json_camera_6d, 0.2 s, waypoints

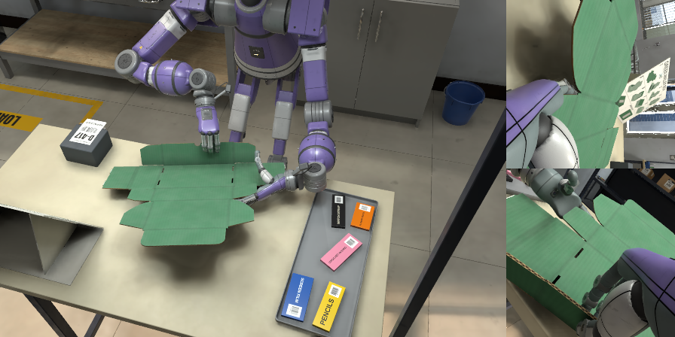R -126 -67 1495, 4 81 59, 13 58 -81, 1, tips 16 37 124, 23 54 125, 3 52 125, -12 50 122. L -40 20 1341, -86 -47 18, 50 -86 12, 96, tips 15 36 106, 21 -129 108, 4 -130 108, -12 -131 105. Base. Camera 1916, -2 -67 -74
{"right": {"position": [-0.126, -0.067, 1.495], "rotation": [0.991, -0.104, 0.082, 0.127, 0.578, -0.806], "gripper": 0.001, "thumb": [0.016, 0.037, 0.124], "index": [0.023, 0.054, 0.125], "middle": [0.003, 0.052, 0.125], "ring": [-0.012, 0.050, 0.122]}, "left": {"position": [-0.040, 0.020, 1.341], "rotation": [-0.093, -0.192, -0.977, 0.498, -0.859, 0.122], "gripper": 0.096, "thumb": [0.015, 0.036, 0.106], "index": [0.021, -0.129, 0.108], "middle": [0.004, -0.130, 0.108], "ring": [-0.012, -0.131, 0.105]}, "base": [0.000, 0.000, 0.000]}

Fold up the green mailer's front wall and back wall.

{"right": {"position": [-0.121, -0.067, 1.499], "rotation": [0.996, -0.074, 0.049, 0.085, 0.626, -0.775], "gripper": 0.001, "thumb": [0.016, 0.037, 0.123], "index": [0.024, 0.056, 0.125], "middle": [0.003, 0.054, 0.125], "ring": [-0.012, 0.052, 0.122]}, "left": {"position": [-0.040, 0.020, 1.341], "rotation": [-0.093, -0.192, -0.977, 0.498, -0.859, 0.122], "gripper": 0.096, "thumb": [0.015, 0.036, 0.106], "index": [0.021, -0.129, 0.108], "middle": [0.004, -0.130, 0.108], "ring": [-0.013, -0.131, 0.104]}, "base": [0.000, 0.000, 0.000]}
